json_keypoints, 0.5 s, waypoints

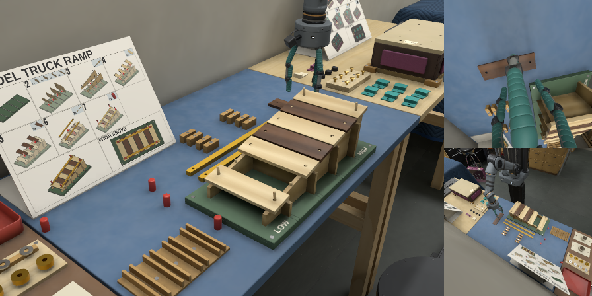R 520 132 64, 0 1 -100, -86 -52 0, 87. Base. Camera -75 1241 572, 55 -67 -50, -77 -64 0
{"arm": {"points": [519.9, 131.3, 184.2, 565.7, 159.7, 64.3, 473.9, 104.3, 64.1]}, "base": [0.0, 0.0, 0.000]}

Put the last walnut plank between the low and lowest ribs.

{"arm": {"points": [512.3, 138.1, 120.5, 558.6, 166.2, 0.8, 467.3, 111.0, 0.1]}, "base": [0.0, 0.2, 0.000]}
